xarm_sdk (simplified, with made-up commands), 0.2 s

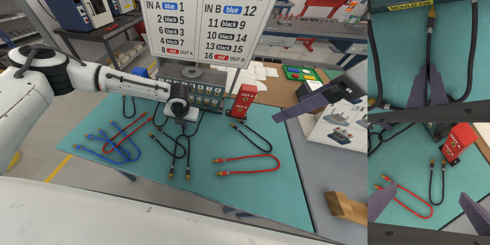R 446 -253 1106, 26 23 -94, 67 -75 0, 128. L 505 75 868, 29 -2 -96, -10 -100 0, 7. Base. Head 10 52. Camera 144 13 1358, 61 11 -79, 17 -98 0
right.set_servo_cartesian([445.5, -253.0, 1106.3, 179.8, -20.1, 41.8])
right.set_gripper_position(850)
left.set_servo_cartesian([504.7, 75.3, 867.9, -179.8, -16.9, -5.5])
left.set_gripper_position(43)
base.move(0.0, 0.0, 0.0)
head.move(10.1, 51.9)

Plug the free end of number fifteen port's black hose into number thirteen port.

right.set_servo_cartesian([445.6, -253.1, 1106.3, 179.8, -20.1, 41.8])
left.set_servo_cartesian([503.3, 76.7, 866.7, -179.8, -16.9, -4.4])
left.set_gripper_position(32)
head.move(10.0, 51.8)
